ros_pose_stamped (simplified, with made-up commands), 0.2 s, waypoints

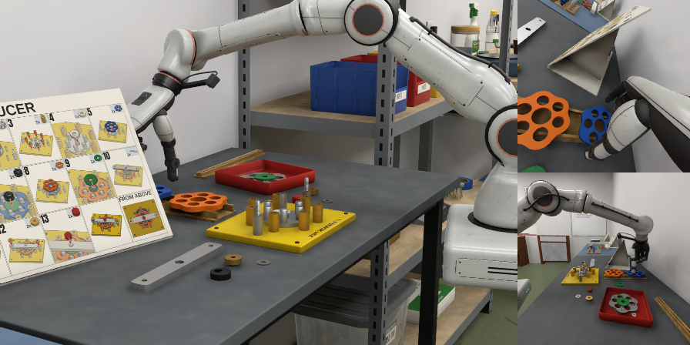R 810 49 58, -1 0 -100, 59 81 -1, 85, tips 21 -6 177, 21 139 178, 9 62 106, -14 57 94, -31 56 85. Base. Camera 159 1693 501, 23 -94 -24, -97 -24 0
pose: {position: {x: 0.8097, y: 0.0485, z: 0.0584}, orientation: {x: -0.309, y: -0.951, z: 0.002, w: 0.007}}
gripper: {position: 0.0848}
thumb: {thumb_x: 0.0212, thumb_y: -0.0057, thumb_z: 0.1767}
index: {index_x: 0.0210, index_y: 0.1389, index_z: 0.1783}
middle: {middle_x: 0.0090, middle_y: 0.0620, middle_z: 0.1056}
ring: {ring_x: -0.0139, ring_y: 0.0571, ring_z: 0.0940}
little: {little_x: -0.0305, little_y: 0.0559, little_z: 0.0845}
base: {forward: 0.0000, left: 0.0000, turn_left: 0.000}

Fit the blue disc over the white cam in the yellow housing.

pose: {position: {x: 0.8089, y: 0.0485, z: 0.0344}, orientation: {x: -0.309, y: -0.951, z: -0.004, w: 0.004}}
gripper: {position: 0.0849}
thumb: {thumb_x: 0.0211, thumb_y: -0.0054, thumb_z: 0.1767}
index: {index_x: 0.0211, index_y: 0.1388, index_z: 0.1783}
middle: {middle_x: 0.0090, middle_y: 0.0620, middle_z: 0.1057}
ring: {ring_x: -0.0139, ring_y: 0.0572, ring_z: 0.0933}
little: {little_x: -0.0297, little_y: 0.0560, little_z: 0.0839}
base: {forward: 0.0004, left: -0.0005, turn_left: 0.000}
